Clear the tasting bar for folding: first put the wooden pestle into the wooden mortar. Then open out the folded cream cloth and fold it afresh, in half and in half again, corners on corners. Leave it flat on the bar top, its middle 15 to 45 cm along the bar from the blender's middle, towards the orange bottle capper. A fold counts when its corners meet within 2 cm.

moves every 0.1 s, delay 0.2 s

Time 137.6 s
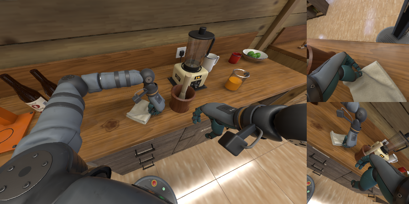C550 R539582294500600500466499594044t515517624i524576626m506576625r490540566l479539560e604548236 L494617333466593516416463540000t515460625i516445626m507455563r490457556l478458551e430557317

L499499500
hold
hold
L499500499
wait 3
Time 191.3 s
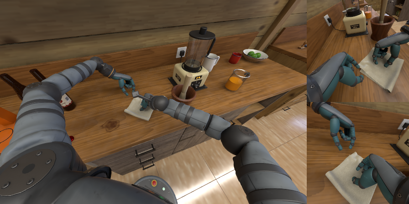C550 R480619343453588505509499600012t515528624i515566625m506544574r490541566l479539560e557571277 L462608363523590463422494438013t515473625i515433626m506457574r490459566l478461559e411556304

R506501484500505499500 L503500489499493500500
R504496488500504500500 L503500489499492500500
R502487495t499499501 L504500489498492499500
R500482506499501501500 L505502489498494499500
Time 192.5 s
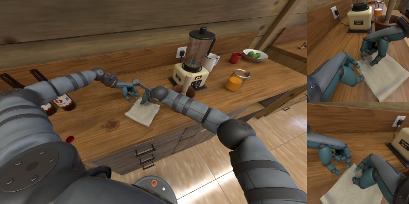C550 R481613353450587503517507598012t515528624i515566625m506544574r490541566l479539560e549566280 L468613354531588464436491424013t515473625i515433626m506457574r490459566l478461559e404555297

hold
hold
L501499499
hold
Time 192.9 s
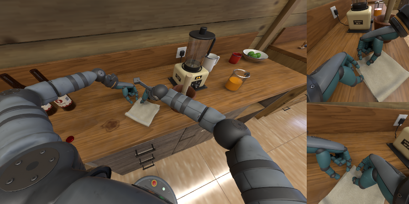C550 R481614354450586503517507598012t515528624i515566625m506544574r490541566l479539560e549566280 L468614353531588464436491424013t515473625i515433626m506457574r490459566l478461559e404555297

L501499500
hold
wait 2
R499503500499500500500 L497503499
R497507501497500500500 L494508499
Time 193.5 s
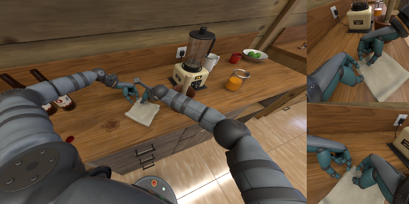C550 R481614354450586503517507598012t515528624i515566625m506544574r490541566l479539560e549566280 L468614354531588464436491424013t515473625i515433626m506457574r490459566l478461559e405555297

R497509501 L495509499
R499508500499500501500 L498508499
R501507498 L501507498
R501506497 L502506497
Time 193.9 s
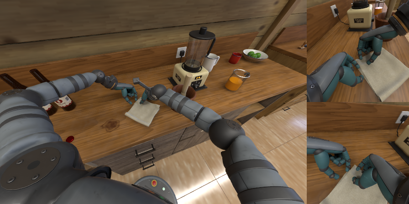C550 R480617355450586500517510598012t515528624i515566625m506544574r490541566l479539560e545568280 L466617354531588464436491424013t515473625i515433626m506457574r490459566l478461559e405556297

R501503498 L501503498
hold
Ri499501500 L500501498
Li499499500
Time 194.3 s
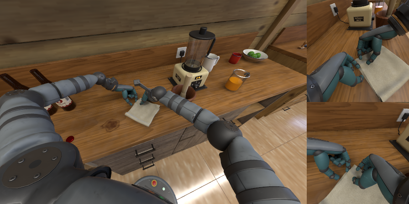C550 R480619355449586500517510598012t515528624i516565625m506544574r490541566l479539560e545568280 L466619354531588464436492424013t515473625i515433625m506457574r490459566l478461559e405557298

L501501498
Ri499502501 L502501499
L504501500
Rt501505499i501496499m500500499r500500499l500500499 L505501500
Ri501495499m500500497r500500497l501500497 L506501501i499497501
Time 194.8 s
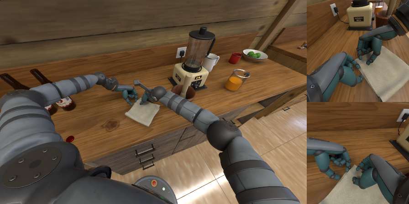C550 R479619356449586500517510598012t515528624i515565625m506544574r490541566l479539560e545568280 L467619355531588464436492424012t515473625i515435625m506457574r490459566l478461559e406557298

Rt500499500i500501500m500500501r500499501l501500500 L505500501i499496501
Rt500496501i499505501l500500501 L505500500i499494501
Rm500500502 Li499494501
Ri498506502 L502501499i499494501
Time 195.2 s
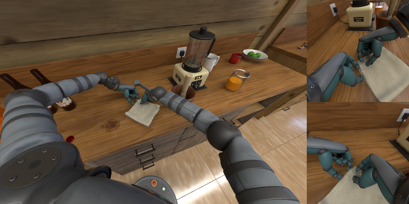C550 R479619355449586500517510598010t515528624i516563625m506543574r490540566l479539559e545568280 L469619356531588464436492424012t515473625i515435625m506457574r490459566l478461559e407557300

Ri498506501 Li499494501
Ri498506501
Li499493501
R500502498i499506501
R499502496
R498501495i499506501 Li499493501
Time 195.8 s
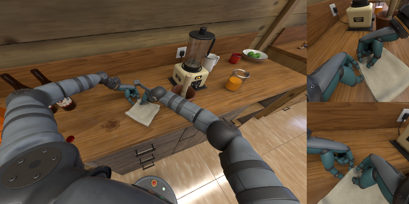C550 R479619356449586500517510598012t515527624i515565625m507544574r490540566l479539560e545568280 L469619356531588464436492424013t515473625i515434625m506457574r490459566l478461559e407557300

R497502494
R496502494 Li499493501
R496502494
R497502495
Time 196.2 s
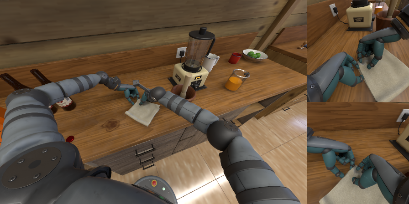C550 R478618354449586501517509598014t515527624i515569626m507544575r490540566l479539560e545568280 L469619356531588464436492424013t515473625i515433625m506457574r490459566l478461559e407557300

Ri500501500
Ri500499500 Li499493501
hold
Ri500498500
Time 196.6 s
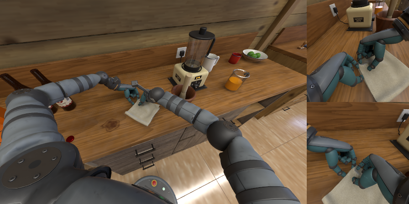C550 R477618354449586501517509598015t515527624i515569626m507544575r490540566l479539560e545568280 L469619356531588464436492424013t515473625i515433625m506457574r490459566l478461559e407557300

R499503496500500499500
R499503496503500499500i500498500
R500503496505500499500 Li498493501
R500504496505500499500i500498500
R500503496503500499500 L500499498
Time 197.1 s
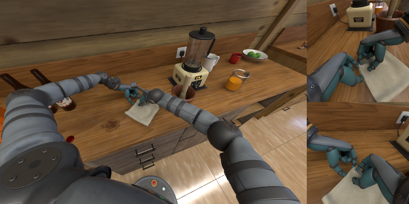C550 R477619354450586505518505598014t515527624i515568626m507543574r490540566l479539560e546569280 L469619356531588464436492424013t515473625i515433625m506457574r490459566l478461559e407557300

R500503497i500497500 L499496498
Ri499497500 L497494499
L495492500i499498500
L495489499i501504499
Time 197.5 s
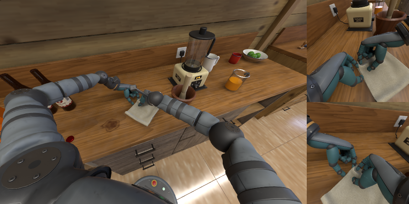C550 R477619353451587508518501598013t515527624i515566626m507543574r490540566l479539560e547569279 L468618355531588464436491424016t515473625i514427626m506457574r490459566l478461559e406557299

L498486497i501506499
Ri500498499 L504488496
L509494494
Ri500499499 L509498494
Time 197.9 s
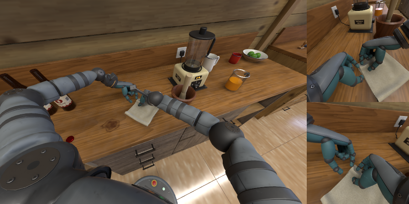C550 R477619353451587508518501598013t515527624i515566626m507543574r490540566l479539560e547569279 L467613355531588464436492424014t515473625i515431625m506457574r490459566l478461559e405555298

hold
Ri499501500
Rt499500500
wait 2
Ri499501500
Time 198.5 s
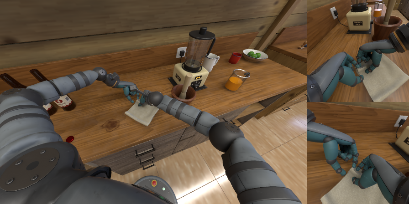C550 R477619353451587508518501598012t515527624i515565625m507544575r490540566l479539560e547570279 L469613354531588464436491424014t515473625i515432625m506457574r490459566l478461559e405555298

L500500498
Ri499502501
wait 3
Ri500502500 L501503497
Ri500503500 L502506495
L501506493
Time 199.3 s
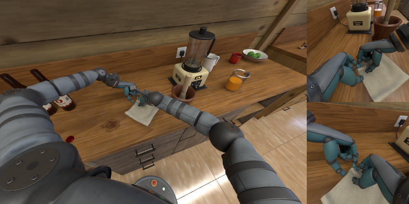C550 R477619353451587508518501598012t515527624i515565625m507544574r490540566l479539560e547570279 L469613354531588464436492424014t515473625i515432625m506457574r490459566l478461559e405556298

Ri499503501 L499506493
Rt499500501i499503501 L499506493
Ri499503501 L499507494
L499508495
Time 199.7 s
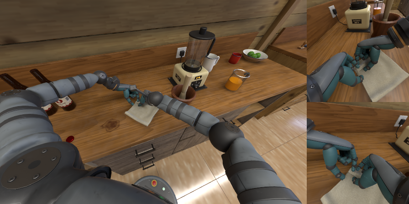C550 R477619353451587508518502598012t515528625i515566625m507544574r490540566l479539560e547570279 L469617351531588464436492424014t515473625i515432625m506457574r490459566l478461559e404556297

R501501498i499503501 L499508496i500501500
R501495497498500500500
R502488497496500501500t499499499
R504484494496500501500t500500499
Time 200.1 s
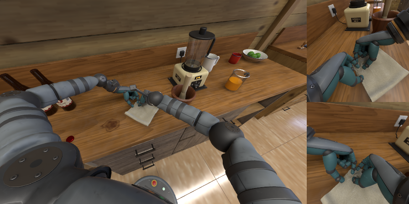C550 R477618353451587506518503598013t514527625i515568626m507544574r490540566l479539560e547569280 L469618351532588465436492424014t515473625i515432625m506457574r490459566l478461559e404556296

R504484490496500501500i501498499 L500503497
R501489485495500501500t501500500
R497494482495500501500
R496498482495500501500
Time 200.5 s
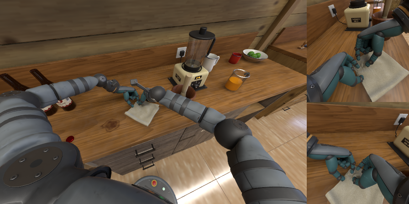C550 R478612349449586500518510598013t515527624i515567626m507544574r490540566l479539560e550566280 L469618351532588465436493424014t515473625i515433625m506457574r490459566l478461559e403556296

R496499484496500500500
R497499490498500500500
hold
hold
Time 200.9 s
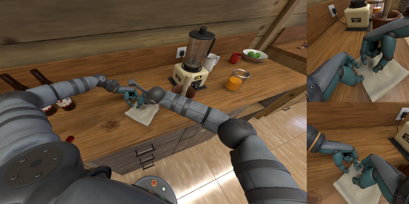C550 R476612343449586496518515597013t515527624i516566625m507544574r490540566l479539560e551565280 L469618351532588465436493424014t515473625i515433625m506457574r490459566l478461559e404556296

hold
R496504497497500501500 Li499500501
R491509496495500501500
R491510496495500501500
R495509496 Li499500500
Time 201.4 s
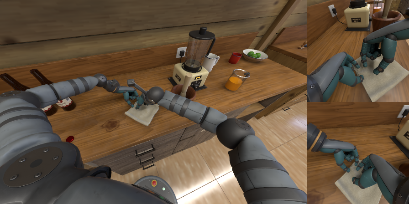C550 R474614342448585492517520596013t515527624i516566625m507544574r490540566l479539560e549566280 L469618351532588465436493424013t515473625i515433626m506457574r490459566l478461559e404556296

R499507497499500500500
R500505498
R499504495
R498502491
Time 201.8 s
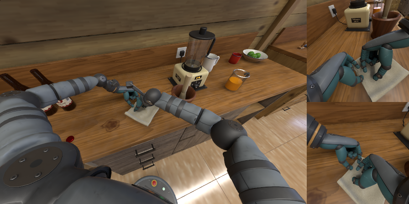C550 R473617342448585490517522596013t515527624i516566625m507544574r490540566l479539560e547567280 L469618351532588465436493424013t515473625i515434626m506457574r490459566l478461559e404556296

R498501489 Li499499499
R499500489i499500500
R499500489
R498500489 Li499498500
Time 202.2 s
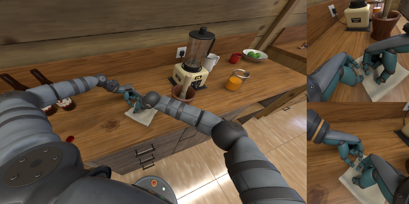C550 R472618338448585490517522596013t515527624i515567625m507544574r490540566l479539560e548568280 L469618351532588465436492424013t515473625i515434625m506457574r490459566l478461559e404556296

R497500488
R497500488 Li499498501
R498500489i500499500
R498500489
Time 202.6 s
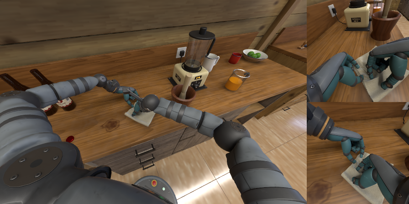C550 R470618334448585490518522596013t515527624i515567626m507544574r490540566l479539560e550568279 L469619350532588464436492424013t515473625i515434625m506457574r490459566l478461559e404556296

R499500492 Li499497501
hold
Ri500499500
Li499497501
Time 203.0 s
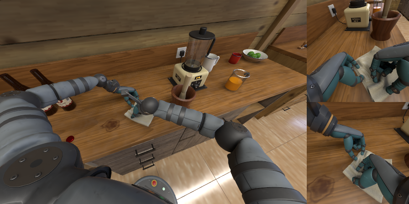C550 R470618331448585490517522596013t515527624i515566626m507544574r490540566l479539560e551569279 L469618351532588464436492424013t515473625i515434625m506457574r490459566l478461559e404556296

hold
R501500502 Li499496501
R503500506
R503499507
R503498507
R503495506
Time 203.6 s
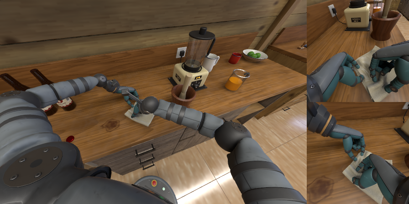C550 R471618333448585490517522596012t515527624i515565625m507543574r490540566l479539560e550568279 L469618351532588464436492424013t515473625i515434626m506457574r490459566l478461559e404556296

R503492504i500501500
R506490500500500497500 Li498495500
R512489498500501494500
R519488497500502490500
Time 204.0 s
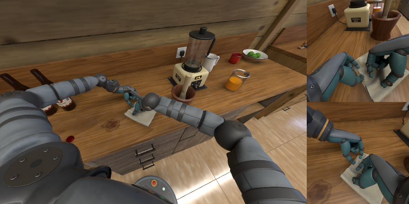C550 R472616336448585490517522596013t515527624i515566626m507544574r490540566l479539560e550566280 L469618351532588464436492424013t515473625i515434625m506457574r490459566l478461559e404556296

R524488495500502486500
R523489494499501486500
R519491495499501488500 Li499495501
R511495497500501493500
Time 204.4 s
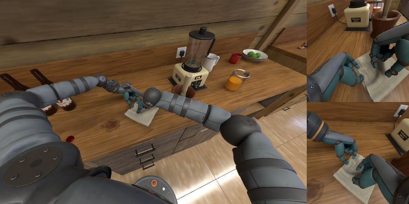C550 R481611335463592491523519595013t515527624i515566625m507544574r490540566l479539560e552559281 L469619351532588464436492424013t515473625i515433625m506457574r490459566l478461559e404556296

R504498498
Li499495501
hold
hold
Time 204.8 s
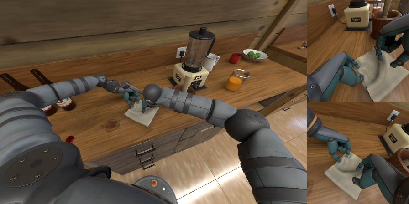C550 R485609334471595491526517595013t515527624i515566625m507544574r490540566l479539560e552557281 L469619351532588464436492424013t515473625i515433625m506457574r490459566l478461559e404556296

hold
Li498494502
R500500500
hold
R501500499
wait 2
R506504503500504497500 Li498493500
R512508508500508493500
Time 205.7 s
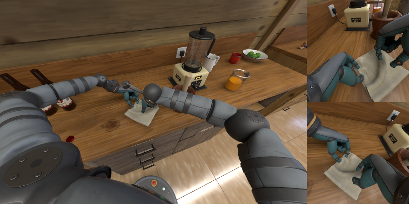C550 R485609334471595491526517595013t515527624i515566625m507544574r490540566l479539560e552557281 L469618351532588464436492424013t515473625i515433626m506457574r490459566l478461559e404556296

R513510510500510492500 Li499493500
R513510510499510492500
R509509505499506495500e488508501
R504508501e496511499
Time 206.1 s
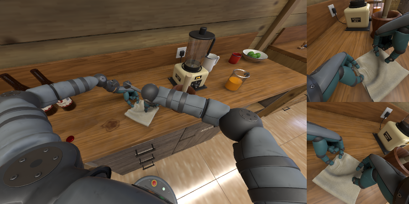C550 R491614339480598493540515590013t515527624i515566625m507544574r490540566l479539560e547557282 L469619351532588464436492424013t515473625i515433625m506457574r490459566l478461559e404556296

R502507499e497513499
R502507499e498510499
R504505499e501505499
R506503500e503502499
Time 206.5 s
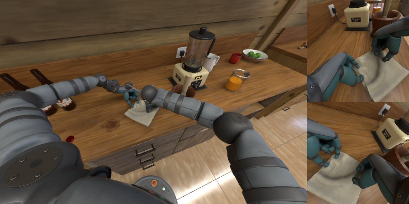C550 R492617339482598493542514590013t515527624i515566625m507544574r490540566l479539560e547561282 L469618351531588464436492424014t515473625i515433625m506457574r490459566l478461559e404556296

R506501500e503502499
R506499499 Li498494501
R506497499
R505494499
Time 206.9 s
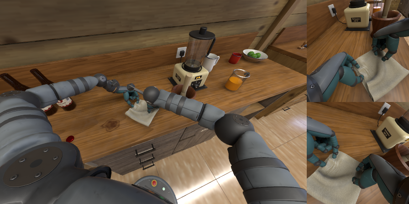C550 R494618340481598493542514590013t515527624i515565625m507544574r490540566l479539560e549562281 L469618351532588464436492424014t515473625i515433625m506457574r490459566l478461559e404556296

R502490499
R499487498501499500500
R492485493501495503500
R486484488500492507500 Li498493502
